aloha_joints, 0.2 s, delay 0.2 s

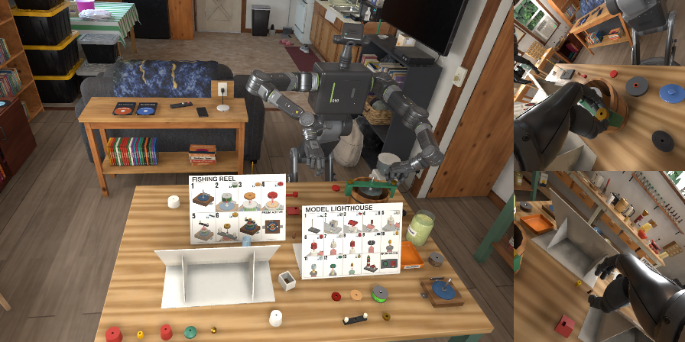R joints 112 58 -123 109 55 -43 64, 521 -255 282, 14 1 -99, 98 10 14, 41, tips 15 19 124, 24 75 125, 6 75 125, -10 40 66, -21 40 59. L joints 80 12 -81 31 114 -100 -110, 532 139 209, -1 -2 -100, 64 77 -2, 20, tips 15 -29 124, 24 -64 125, 6 -63 125, -10 -43 56, -22 -42 51. Torso joints 379. Base. Camera 1710 -743 1161, -80 15 -58, 14 99 6
[1.396, 0.218, -1.408, 0.535, 1.989, -1.737, -1.924, 0.20, 0.015, -0.029, 0.124, 0.024, -0.064, 0.125, 0.006, -0.063, 0.125, -0.010, -0.043, 0.056, -0.022, -0.042, 0.051, 1.954, 1.008, -2.154, 1.895, 0.965, -0.756, 1.117, 0.43, 0.015, 0.019, 0.124, 0.024, 0.075, 0.125, 0.006, 0.075, 0.125, -0.010, 0.040, 0.066, -0.021, 0.040, 0.059, 0.379, 0.000, 0.000, 0.000]

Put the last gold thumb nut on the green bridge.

[1.368, 0.415, -1.414, 0.872, 2.034, -1.466, -1.532, 0.25, 0.015, -0.026, 0.124, 0.024, -0.067, 0.125, 0.006, -0.065, 0.126, -0.010, -0.043, 0.056, -0.022, -0.041, 0.051, 1.954, 1.007, -2.154, 1.895, 0.964, -0.757, 1.119, 0.43, 0.015, 0.019, 0.124, 0.024, 0.075, 0.125, 0.006, 0.075, 0.126, -0.010, 0.040, 0.066, -0.021, 0.040, 0.059, 0.380, 0.000, 0.000, 0.000]
